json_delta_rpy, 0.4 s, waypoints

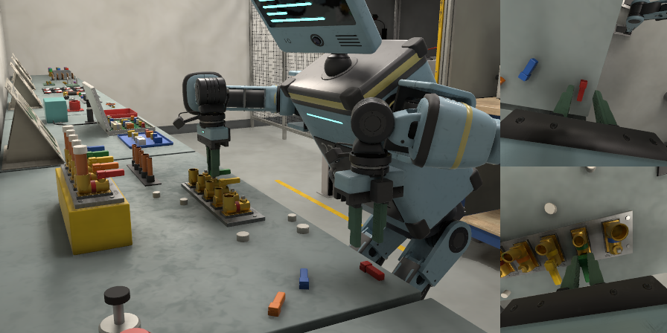R 448 -103 65, 0 1 -100, 0 -100 -1, 16. L 357 437 62, 0 0 -100, -100 2 0, 36. Base. Camera 877 1118 408, -39 -89 -25, -91 40 -1

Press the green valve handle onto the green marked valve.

{"right": {"position": {"x": -0.1, "y": 0.1, "z": -6.5}, "grip": 0.11}, "base": {"forward": -0.1, "left": 0.1, "turn_left": 0.0}}
